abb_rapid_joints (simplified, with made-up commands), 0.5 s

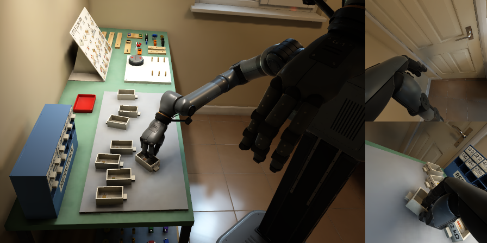R joints -28 47 7 117 53 -44 -8, 433 -432 38, 10 2 -99, 97 22 10, 1, tips 17 36 123, 24 55 125, 6 54 124, -14 43 57. L joints 106 52 -58 91 80 -98 61, 603 60 581, 0 0 -100, -100 0 0, 96, tips 17 13 122, 29 -106 123, 6 -107 125, -18 -107 121. Torso joints 702. Camera 923 182 812, -57 -55 -61, -75 65 11
T_ROB_R: MoveAbsJ [-27.9,47.5,6.9,116.7,52.6,-43.9,-8.1], v10, fine, tool0;
T_ROB_R: g_MoveTo 1.4;
T_ROB_R: Set_thumb [16.8,36.4,123.2];
T_ROB_R: Set_index [24.2,54.8,124.9];
T_ROB_R: Set_middle [5.6,53.7,124.4];
T_ROB_R: Set_ring [-13.5,42.7,56.8];
T_ROB_L: MoveAbsJ [106.2,51.7,-58.1,90.6,80.5,-97.9,60.6], v10, fine, tool0;
T_ROB_L: g_MoveTo 96.0;
T_ROB_L: Set_thumb [16.9,12.7,122.0];
T_ROB_L: Set_index [29.1,-106.0,123.5];
T_ROB_L: Set_middle [5.6,-106.9,124.6];
T_ROB_L: Set_ring [-18.0,-107.0,121.0];
Set_torso [701.5];

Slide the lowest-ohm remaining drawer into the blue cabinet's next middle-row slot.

T_ROB_R: MoveAbsJ [-28.9,47.2,9.1,120.1,49.9,-46.6,-3.2], v50, fine, tool0;
T_ROB_R: g_MoveTo 20.6;
T_ROB_R: Set_thumb [16.8,28.1,123.0];
T_ROB_R: Set_index [25.5,65.1,124.8];
T_ROB_R: Set_middle [5.6,64.3,124.1];
T_ROB_R: Set_ring [-13.4,40.5,64.7];
